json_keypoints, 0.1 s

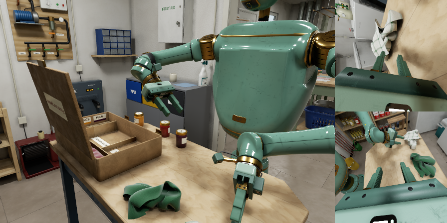R 436 -93 224, 1 82 -57, 100 -1 0, 50. L 522 216 43, 78 25 -57, -55 -17 -82, 33. Base. Camera 928 405 438, -65 -70 -30, -73 68 1
{"right": {"points": [434.8, -191.5, 292.8, 400.8, -92.9, 223.8, 471.1, -93.6, 223.9]}, "left": {"points": [428.8, 186.1, 111.5, 507.9, 211.7, 20.8, 537.1, 220.9, 64.6]}, "base": [0.0, 0.0, 0.000]}

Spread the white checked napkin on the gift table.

{"right": {"points": [434.9, -191.6, 292.7, 401.0, -92.9, 223.8, 471.2, -93.7, 223.9]}, "left": {"points": [439.1, 189.9, 111.7, 519.5, 215.9, 23.1, 546.0, 224.3, 62.8]}, "base": [-0.1, 0.0, 0.000]}
